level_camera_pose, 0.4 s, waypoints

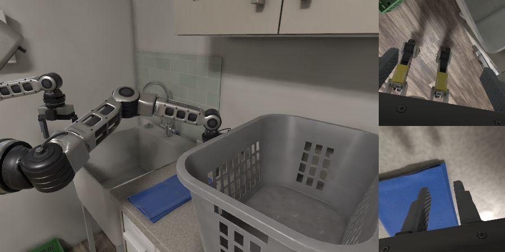R 89 461 739, 5 100 4, 67 0 -74, 32. L -493 356 817, 0 100 0, 100 0 -2, 110. Camera 1436, 0 36 93, 100 -1 0
R522615435505600504567500426032 L377589454500600500600500498110

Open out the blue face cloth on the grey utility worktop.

R522626434507600503568498427032
